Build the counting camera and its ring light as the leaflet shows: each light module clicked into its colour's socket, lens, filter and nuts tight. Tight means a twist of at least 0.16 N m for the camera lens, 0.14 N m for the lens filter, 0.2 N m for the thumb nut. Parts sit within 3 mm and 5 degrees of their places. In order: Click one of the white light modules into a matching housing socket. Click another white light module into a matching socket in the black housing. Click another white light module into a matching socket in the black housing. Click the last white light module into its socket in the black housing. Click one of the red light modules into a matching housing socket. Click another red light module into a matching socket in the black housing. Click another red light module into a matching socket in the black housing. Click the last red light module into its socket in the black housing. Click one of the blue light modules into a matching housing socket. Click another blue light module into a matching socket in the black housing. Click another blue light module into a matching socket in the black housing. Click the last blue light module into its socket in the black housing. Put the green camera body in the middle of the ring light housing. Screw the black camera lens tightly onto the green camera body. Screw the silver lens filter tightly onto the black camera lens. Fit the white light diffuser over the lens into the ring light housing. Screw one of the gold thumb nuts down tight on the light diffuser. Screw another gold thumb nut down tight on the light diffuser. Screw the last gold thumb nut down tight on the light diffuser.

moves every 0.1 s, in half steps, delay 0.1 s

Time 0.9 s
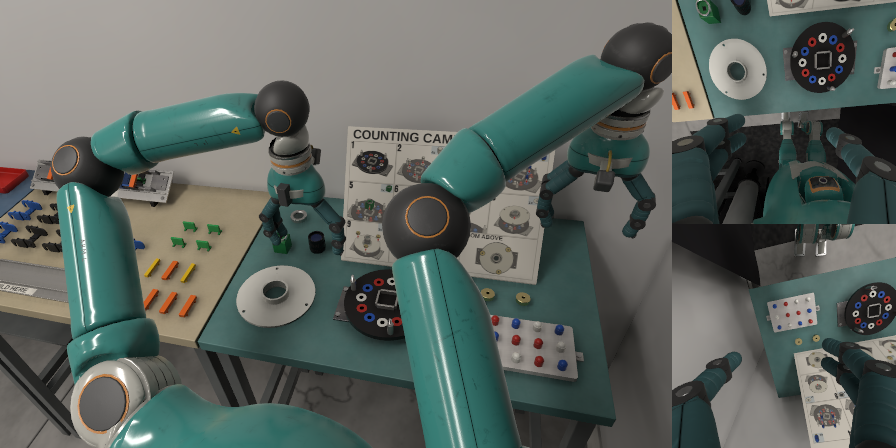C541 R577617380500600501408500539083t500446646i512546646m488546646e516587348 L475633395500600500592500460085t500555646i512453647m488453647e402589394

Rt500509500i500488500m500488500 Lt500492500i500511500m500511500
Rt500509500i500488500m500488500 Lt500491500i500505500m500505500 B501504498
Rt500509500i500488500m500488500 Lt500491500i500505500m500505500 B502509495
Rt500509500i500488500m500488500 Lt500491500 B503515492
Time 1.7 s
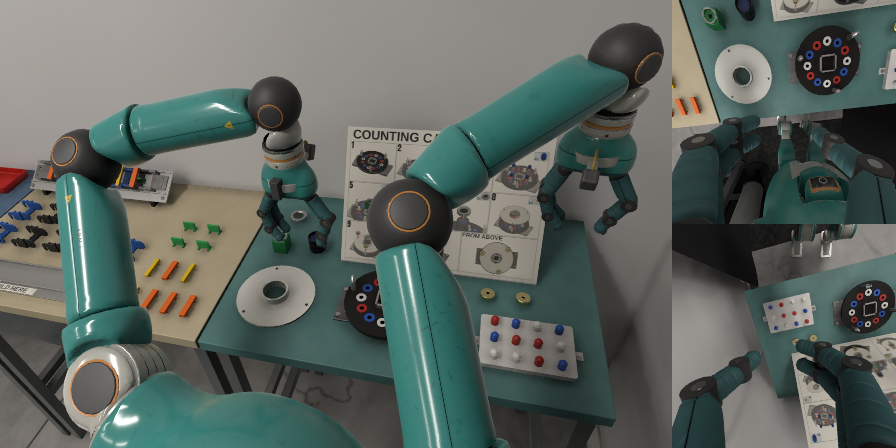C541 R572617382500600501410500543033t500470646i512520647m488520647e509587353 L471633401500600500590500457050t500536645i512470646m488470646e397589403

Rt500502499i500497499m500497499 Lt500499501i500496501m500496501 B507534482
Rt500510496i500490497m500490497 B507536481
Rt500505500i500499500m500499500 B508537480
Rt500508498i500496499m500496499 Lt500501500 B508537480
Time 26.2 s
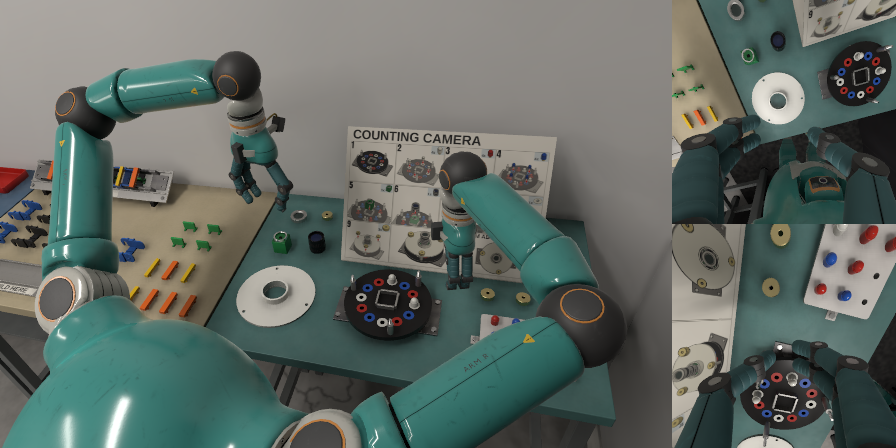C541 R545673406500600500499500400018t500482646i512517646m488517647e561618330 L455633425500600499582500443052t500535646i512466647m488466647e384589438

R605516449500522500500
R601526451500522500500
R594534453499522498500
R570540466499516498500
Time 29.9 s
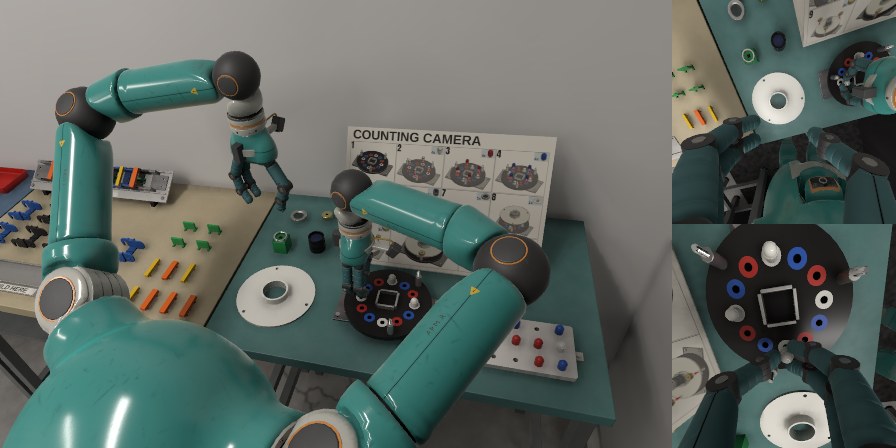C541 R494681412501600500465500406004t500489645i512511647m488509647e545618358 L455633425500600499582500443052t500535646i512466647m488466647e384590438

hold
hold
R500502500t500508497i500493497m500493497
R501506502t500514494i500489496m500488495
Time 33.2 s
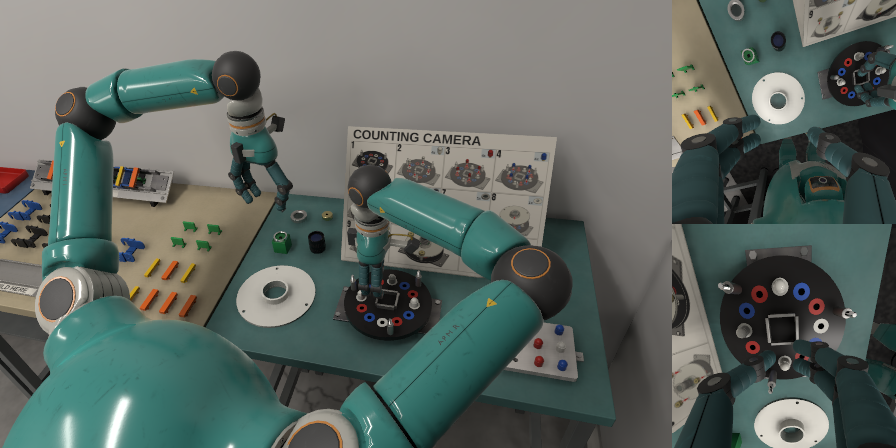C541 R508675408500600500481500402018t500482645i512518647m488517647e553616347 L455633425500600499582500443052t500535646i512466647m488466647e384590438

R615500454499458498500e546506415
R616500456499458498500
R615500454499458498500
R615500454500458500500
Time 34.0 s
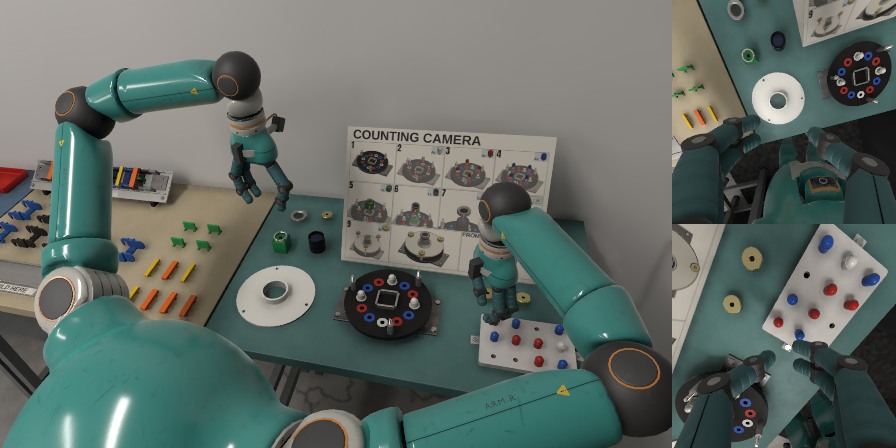C541 R557675389500600501541500409018t500482645i512517647m488517646e565620313 L455633425500600499582500443052t500535646i512466647m488466647e384589438

R612512456499456498500e503502456
R602526460499460498500e503510467
R575540470499470498500e503514479
R548548482500480500500e503514489
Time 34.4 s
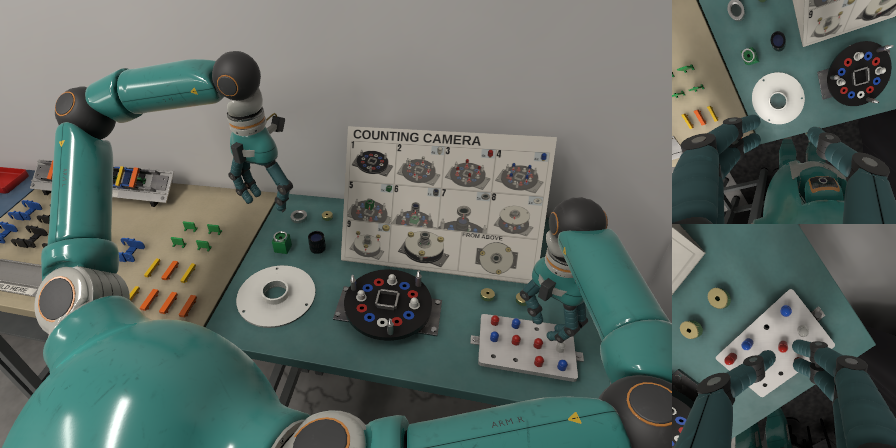C541 R579680381500600500565500424018t500482645i512517647m488517646e566622306 L455632425500600500582500443052t500535646i512466647m488466647e384589438

R524546492
R510540496499498498500
R500522500
hold
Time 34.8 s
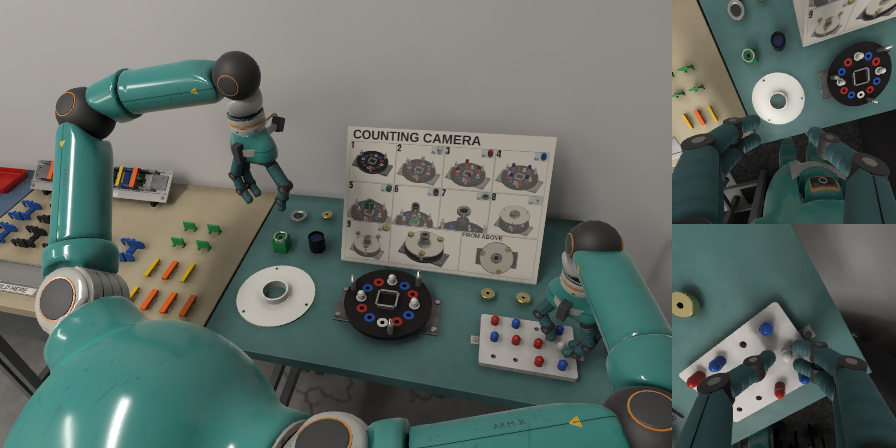C541 R582688379500600500568500427018t500482645i512517647m488517646e566624306 L455632425500600500582500443052t500535646i512466647m488466647e384590438

R500500500
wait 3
Rt500504500i500494500m500496500
hold
R498500501t500504500i500494499m500496500
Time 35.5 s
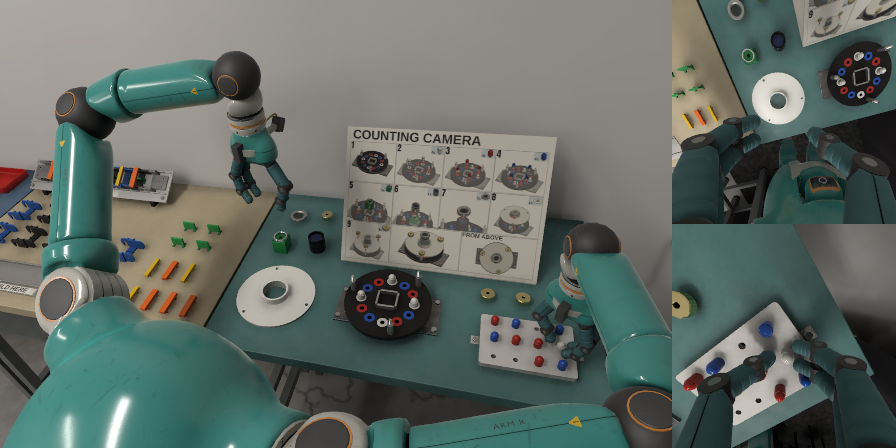C541 R582688379501600500568499427014t500484645i512515647m488516646e566624306 L455633425500600500582500443052t500535646i512466647m488466647e384590438

Rt500504500i500494499m500495500
Rt500504500i500494500
Rt500499500i500501500m500498500
Rt500503499i500499499m500498499
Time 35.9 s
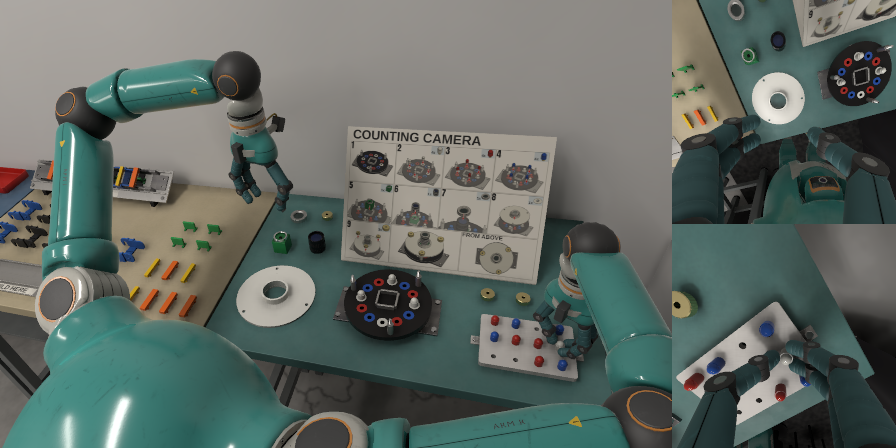C541 R582688380501600500568499427006t500487646i512509647m488512647e566624306 L455633425500600500582500443052t500535646i512466647m488466647e384590438

Rt500506497i500496498m500496498
hold
Rt500506498i500495498m500495498
hold
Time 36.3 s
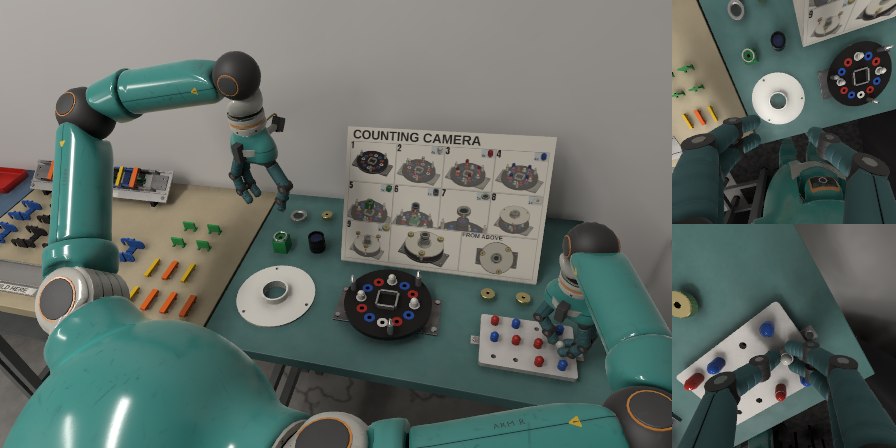C541 R582688380501600500568499427005t500489645i512509646m488512646e566624306 L455633425500600500582500443052t500535646i512466647m488466647e384590438

hold
R499492498
R499478498
R492458503500496500500
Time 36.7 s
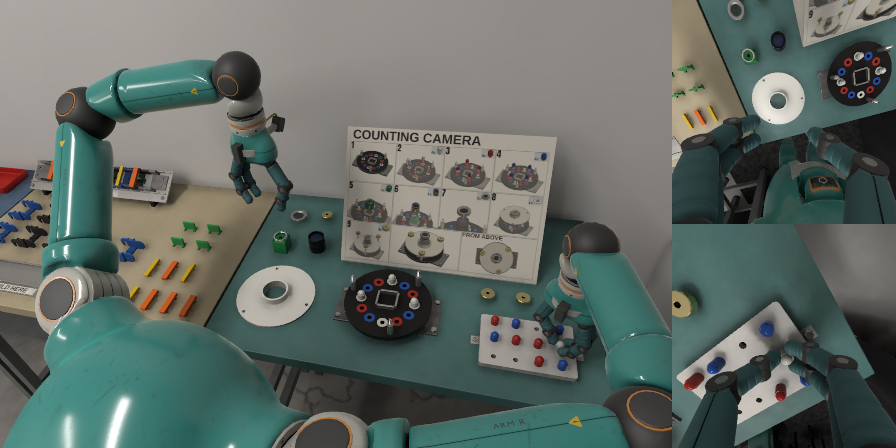C541 R582687379501600500568499427004t500489645i512509646m488512646e566623306 L455633425500600499582500443052t500535646i512466647m488466647e384590438

R477440505500490500500
R446440512500476500500
R411460520500458500500
R387478526498444501500
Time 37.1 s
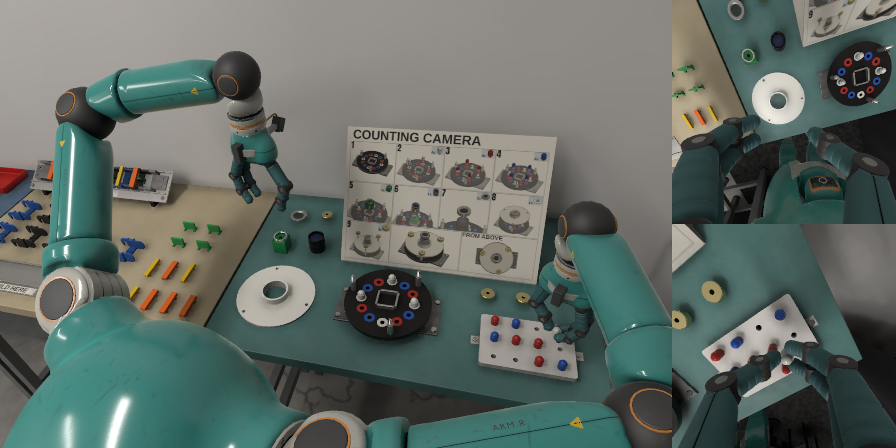C541 R573676381501600500577499436004t500489645i512509646m488512646e566620306 L455633425500600500582500443052t500535646i512466647m488466647e384590438

R378486527498440501500e497492530
R378490527498442501500e496488538
R378490527499442503500
R377490525499442503500
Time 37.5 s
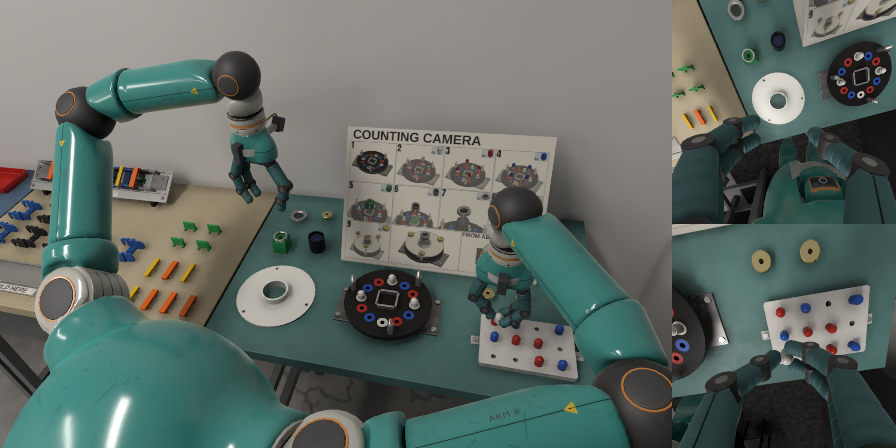C541 R547673386501600500597499475004t500489645i512509646m488512646e565618315 L455632425500600500582500443052t500535646i512466647m488466647e384589438

R377490525501442502500
R378492527500442500500
R378496527498442501500e475494584
R390512524498446501500e471498582
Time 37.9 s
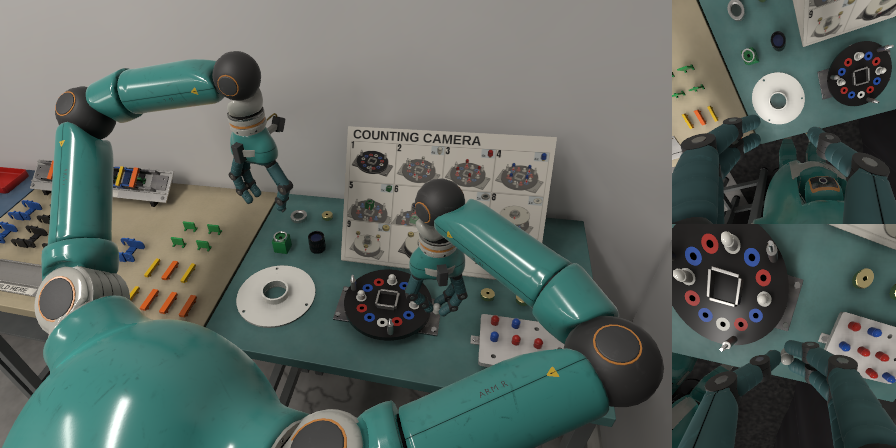C541 R521671391501600500598499518004t500489645i512509646m488512646e561618331 L455633425500600500582500443052t500535646i512466647m488466647e384590438

R408536519501454502500
R437550513501468502500
R468550506501484502500
R489534502
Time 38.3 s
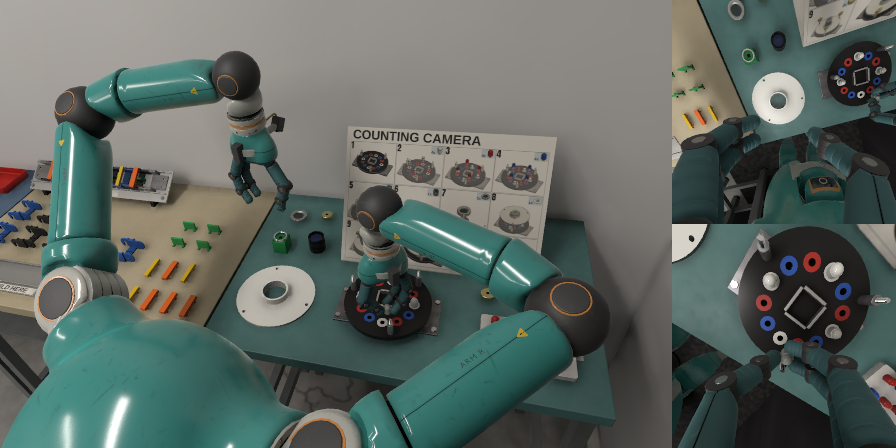C541 R504679395501600500589499546004t500489645i512509646m488512646e557622342 L455633425500600499582500443052t500535646i512466647m488466647e384589438

hold
R500504500
hold
hold
R500502500t500508497i500494498m500492497
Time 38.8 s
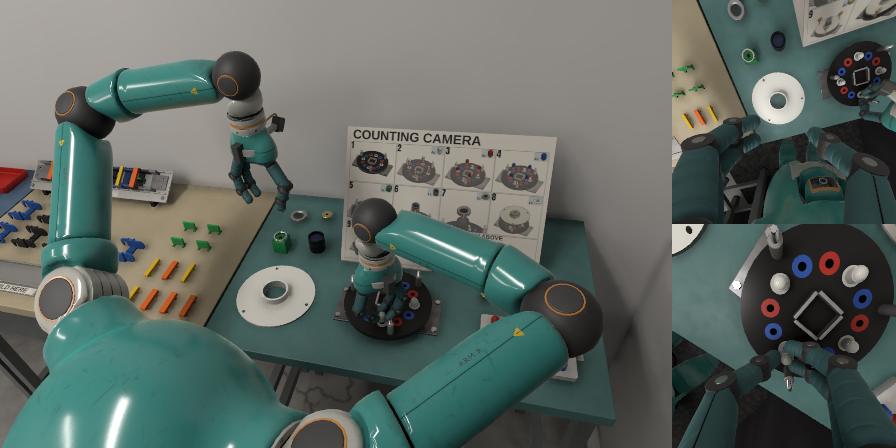C541 R503682395500600501588499547004t500489645i512509646m488512646e557623342 L455633425500600500582500443052t500535646i512466647m488466647e384589438

R500504500t500510495i500493497m500490496
R500508500i500493497
R500510500t500510496m500490496
R500510500
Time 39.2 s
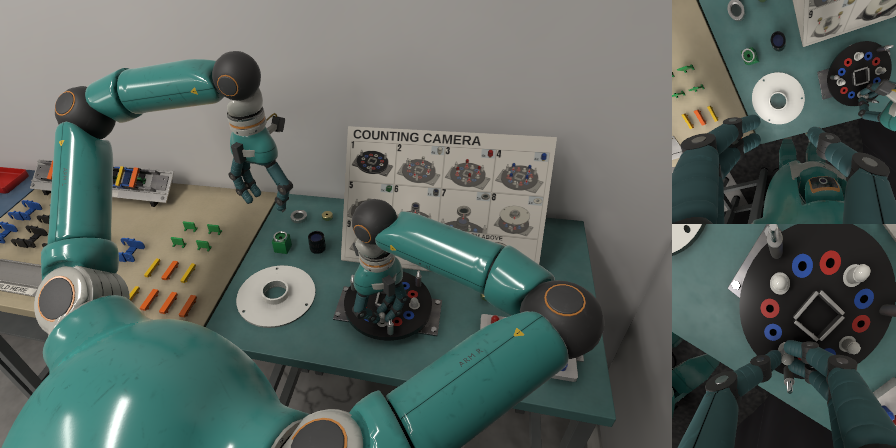C541 R503683395500600501588500547002t500490644i512508646m488512646e557624342 L455633425500600500582500443052t500535646i512466647m488466647e384589438

R501510502
hold
hold
R500500500
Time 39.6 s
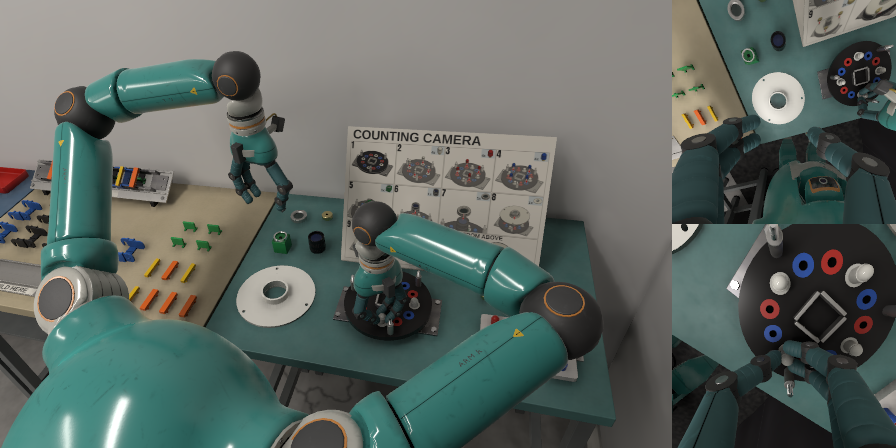C541 R503684395500600501588499547002t500490644i512507645m488511646e557624342 L455633425500600500582500443052t500535646i512466647m488466647e384589438

R500494500t500507497i500496499m500492497
R500492500m500493497
R500492500t500506498i500497499
R500494500t500505498m500493498
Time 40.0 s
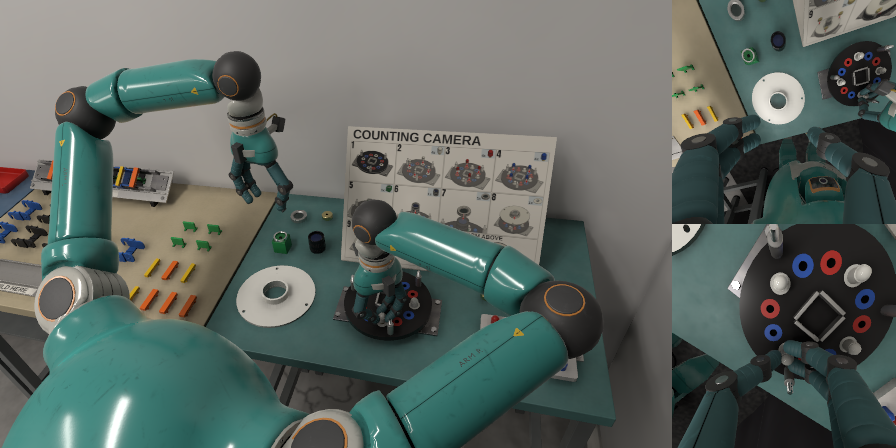C541 R503682395500600501588499547003t500490645i512508646m488512646e557623342 L455633425500600499582500443052t500535646i512466647m488466647e384589438

hold
Ri500497499m500493497
hold
Rt500506498m500492497
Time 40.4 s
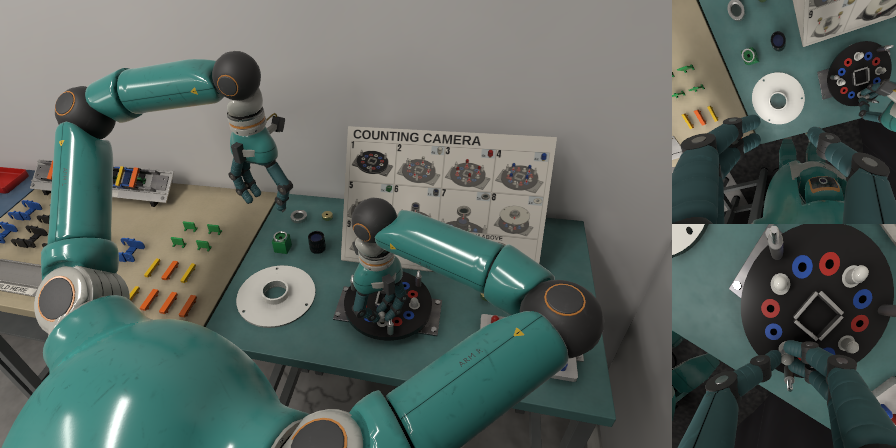C541 R503682395500600501588499547003t500489645i512508646m488512646e557623342 L455633425500600500582500443052t500535646i512466647m488466647e384589438

R500502500t500509496i500494498m500490496
R500504500t500510496m500489496
R500508500
R500510500
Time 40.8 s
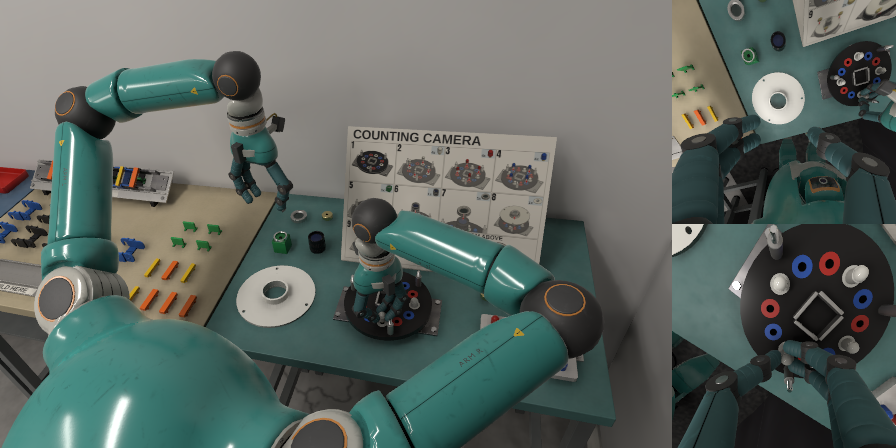C541 R503682395500600501588499547002t500490645i512507646m488511646e557624342 L455633425500600500582500443052t500535646i512466647m488466647e384589438

R500510500
R500510500
hold
hold
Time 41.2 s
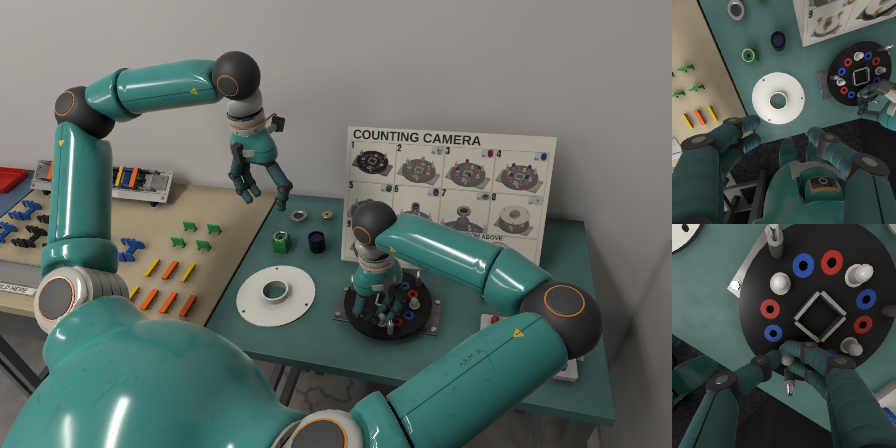C541 R503683395500600501588499547002t500490645i512507646m488511646e557624343 L455632425500600500582500443052t500535646i512466647m488466647e384589438

R501514502t500512495i500492497m500488495
R501522502t500516492i500489495m500484493
R501524502
R501524502t500516492i500492496
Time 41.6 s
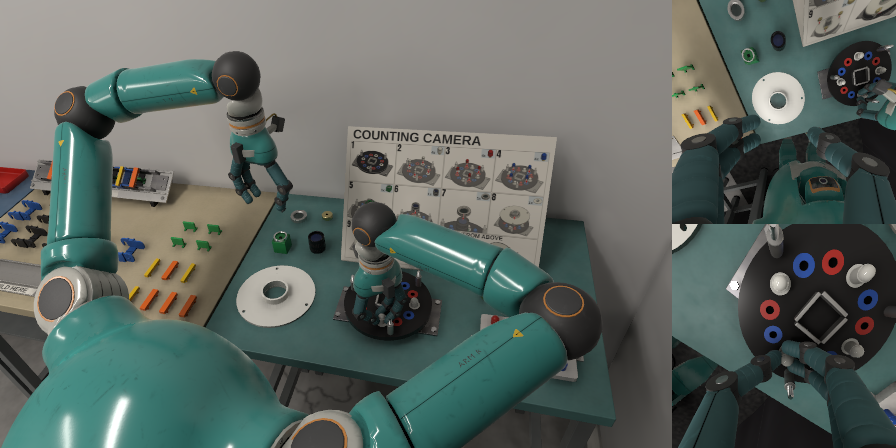C541 R503685395500600501588499547000t500490644i512504645m488511646e557625343 L455632425500600500582500443052t500535646i512466647m488466647e384589438

R501518502m500484493
Rt500516492i500490495m500486495
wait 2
R501510502498500501500t500513494i500493496m500488496
R501504502t500510496i500495498m500490497
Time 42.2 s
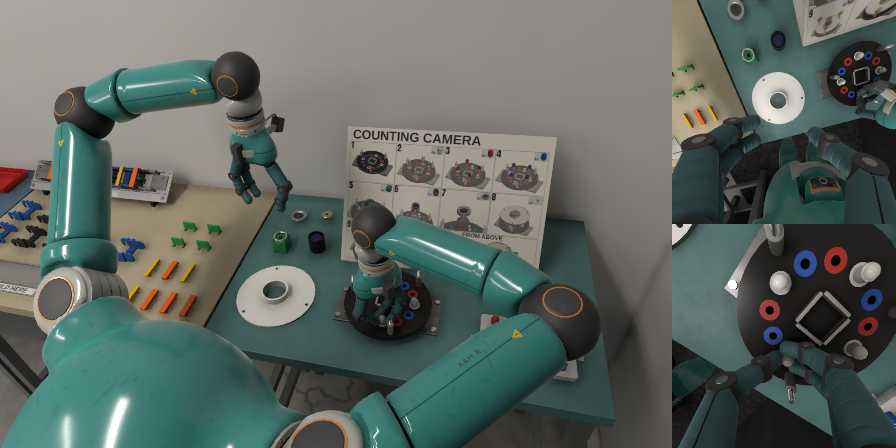C541 R503685395501600501588499547000t500491644i512504645m488511645e557625343 L455633425500600500582500443052t500535646i512466647m488466647e384589438

R501498502t500508497i500497499m500491498
R501496502t500507497i500498499m500492498
R501496502i500498499
Rt500506498i500499499m500493498
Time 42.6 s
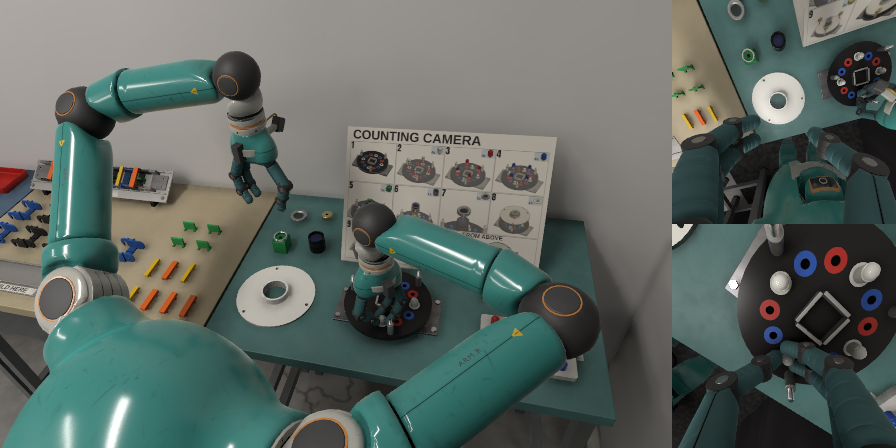C541 R503685395500600500588500547001t500490644i512504645m488512647e557625343 L455633425500600500582500443052t500535646i512466647m488466647e384589438

hold
Rt500505498
Rt500504498i500499499m500495498
Rt500501499i500499500m500498499
Rt500499500i500501500m500501500
Rt500498500i500502500m500502500
R500494500t500497500i500504500m500504500
R503478501t500496500i500505500m500504500e500480496
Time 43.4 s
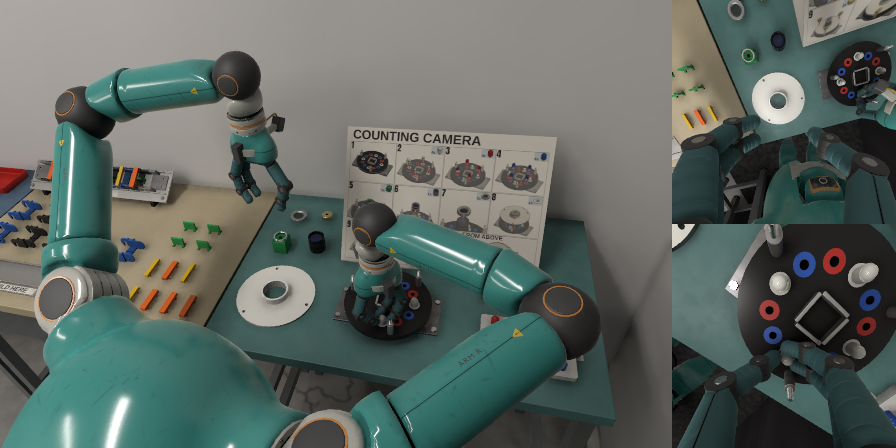C541 R503684395500600500588500547005t500488645i512505645m488515647e557625343 L455632425500600500582500443052t500535646i512466647m488466647e384589438

R509462499500504500500t500496500i500511501m500504499
R538452497500516500500t500496500m500501499
R572452498500530500500
R605470498500538500500m500499500
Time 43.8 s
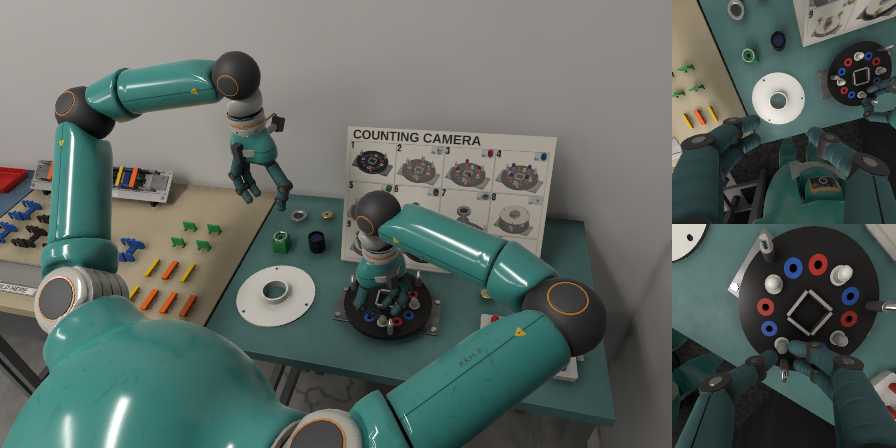C541 R509676395500600500592500539016t500483645i512515646m488518646e559620337 L455633425500600499582500443052t500535646i512466647m488466647e384589438

R621488498500544500500
R628498498499546498500
R628500498499546498500
R623516497500544500500e511504460
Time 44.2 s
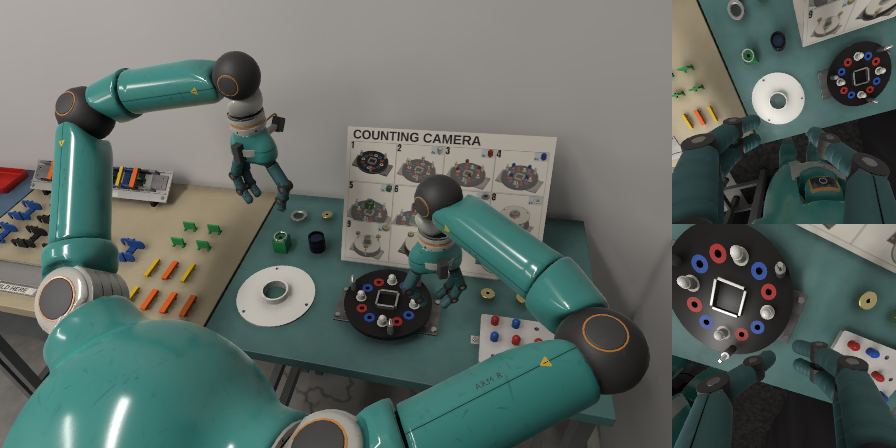C541 R534673395500600500600500508018t500482645i512517646m488517646e563620325 L455633425500600500582500443052t500535646i512466647m488466647e384589438

R611534497500542500500e508508471
R579552498501534497500
R547560499501526497500
R520552502
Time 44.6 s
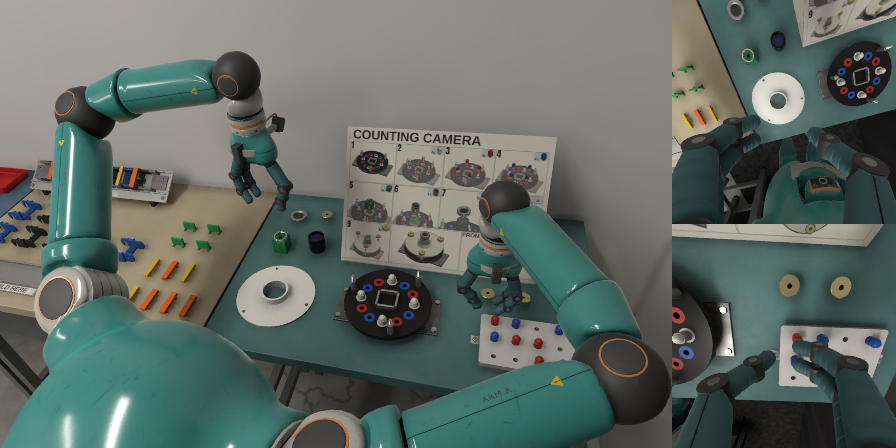C541 R555681395500600500598500480018t500482645i512517646m488517646e565624320 L455633425500600500582500443052t500535646i512466647m488466647e384589438

R506540501500504500500
R500524500
hold
R500500500
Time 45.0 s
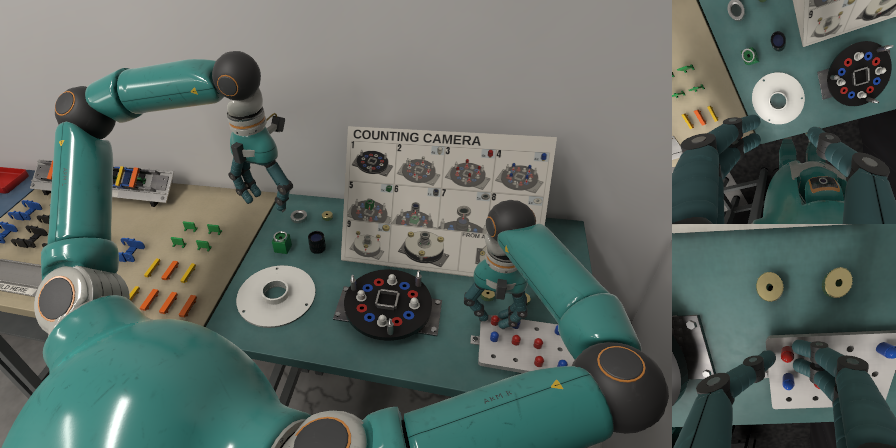C541 R556689395500600500597500476018t500482645i512517646m488517646e565626321 L455633425500600500582500443052t500535646i512466647m488466647e384589438

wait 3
Rt500504500i500496500m500495500
hold
R498498501i500496500m500495500
Rt500504500i500496500m500495500
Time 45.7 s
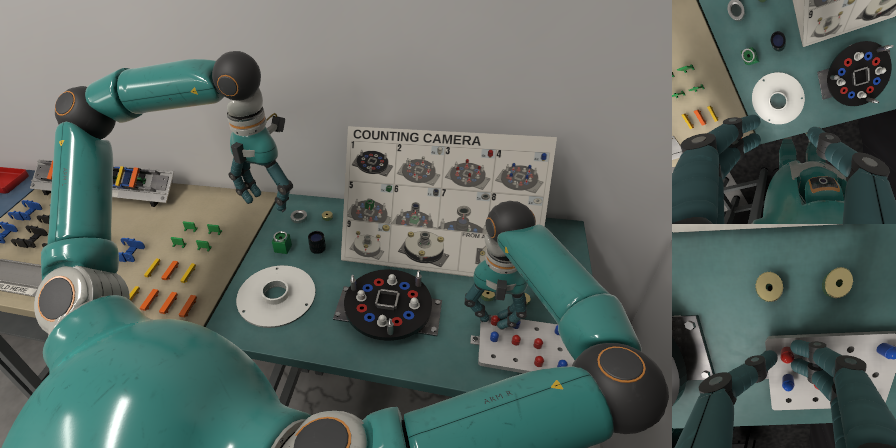C541 R556688395500600500597500476011t500485645i512514646m488513646e565626321 L455633425500600500582500443052t500535646i512466647m488466647e384589438

Ri500496500m500495500
Rt500504500i500496500m500495500
Rt500501499i500499499m500499499
Rt500504498i500497498m500497498
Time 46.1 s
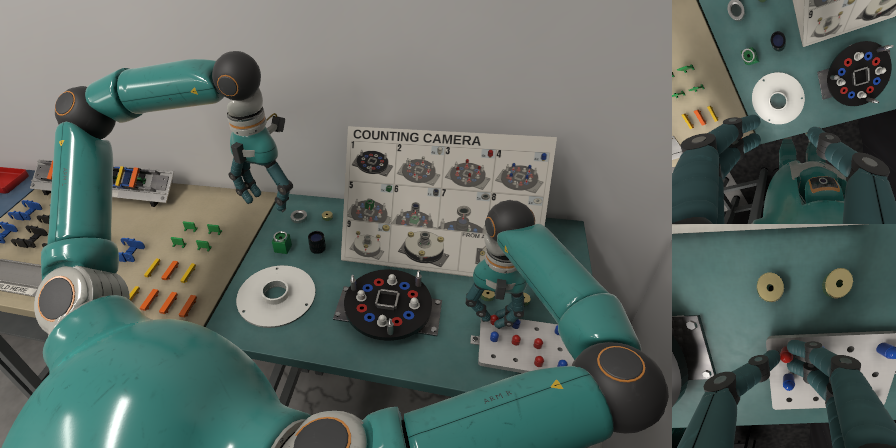C541 R556688395500600500597500476006t500488645i512512647m488510647e565626321 L455633425500600500582500443052t500535646i512466647m488466647e384589438

Rt500505497i500496498m500495497
Rt500505498m500496498
Rt500505498
Rm500496499
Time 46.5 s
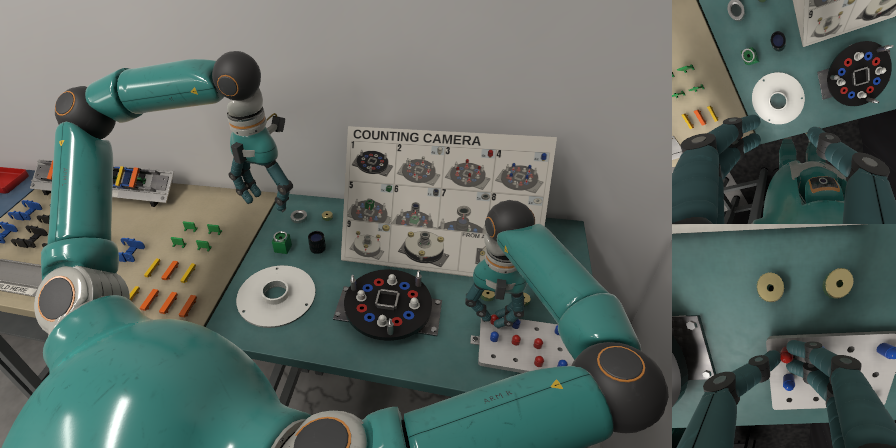C541 R556688395500600500597500476005t500488645i512511646m488510646e565626321 L455633425500600500582500443052t500535646i512466647m488466647e384589438

hold
hold
R500492500
R500480500
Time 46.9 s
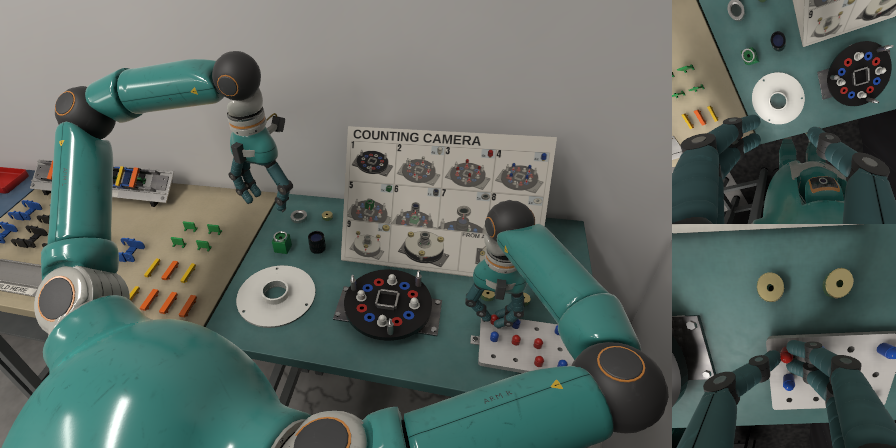C541 R556688395500600500597500476005t500488644i512511646m488510646e565626321 L455633425500600500582500443052t500535646i512466647m488466647e384589438

R496460500
R487442501500498500500
R459438507500496500500
R423450513500492500500
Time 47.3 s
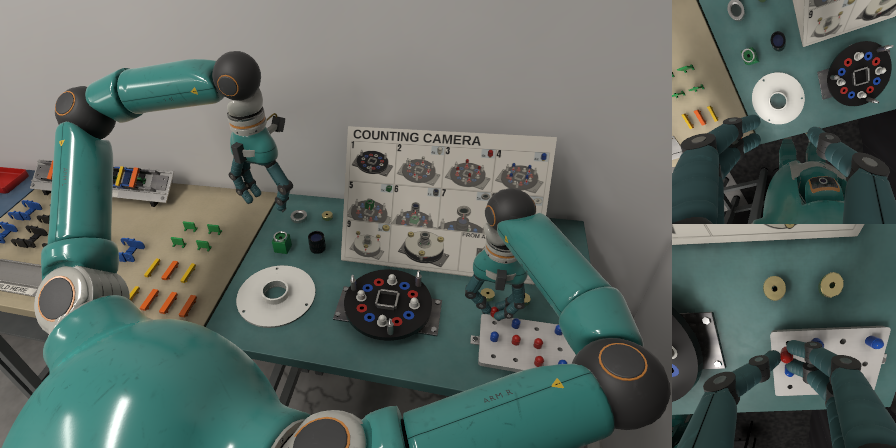C541 R554679395500600500597500477005t500488644i512511646m488510646e564622321 L455633425500600500582500443052t500535646i512466647m488466647e384589438

R396470518500490500500e487480539
R383488521500488500500e483482548
R381498520500488500500
R381500517498488501500
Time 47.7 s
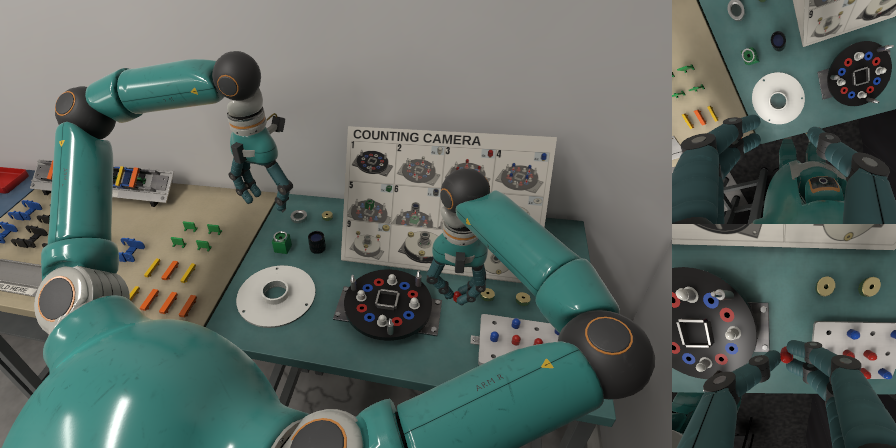C541 R532673399501600500599499484005t500488644i512511646m488510646e561619332 L455633425500600499582500443052t500535646i512466647m488466647e384590438

R382500519500490500500
R381504520500490500500
R388512518501490502500
R404526515499490503500
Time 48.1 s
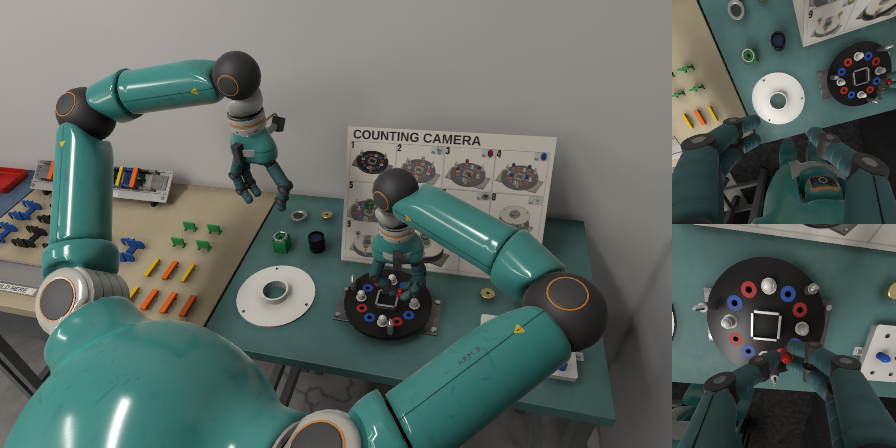C541 R506674403501600500600499492005t500488644i512511646m488510646e553619347 L455632425500600500582500443052t500535646i512466647m488466647e384590438

R429536511
R461538505501496502500e484512527
R487528501
R497514499
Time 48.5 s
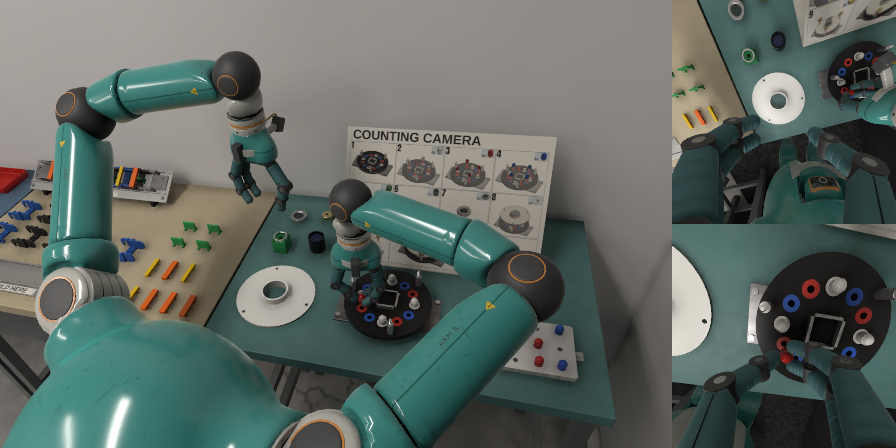C541 R494681404501600500600499497005t500488644i512511646m488510646e549621354 L455633425500600500582500443052t500535646i512466647m488466647e384590438

R500504500
hold
hold
R502502503t500509496i500493497m500492496
R502504503t500515493i500488495m500487494
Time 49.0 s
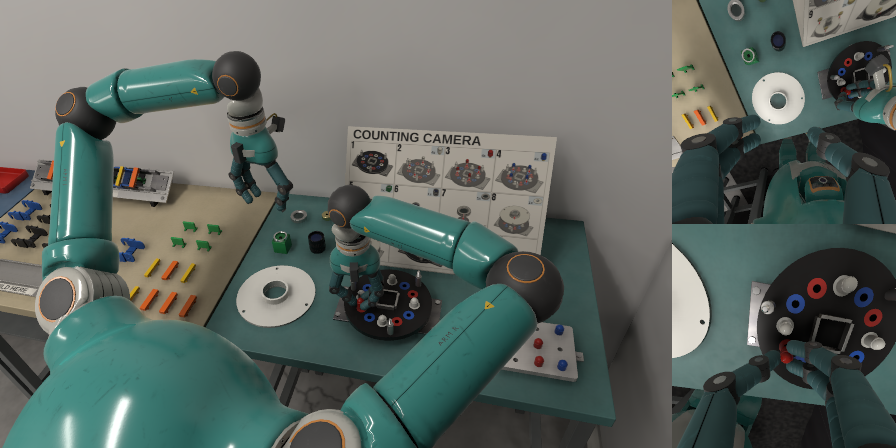C541 R493682404500600500600500497005t500488644i512511646m488510646e549622354 L455633425500600500582500443052t500535646i512466647m488466647e384590438

R501508502t500516492i500487495m500486494
R500514500
R502518499m500489495
R502520499
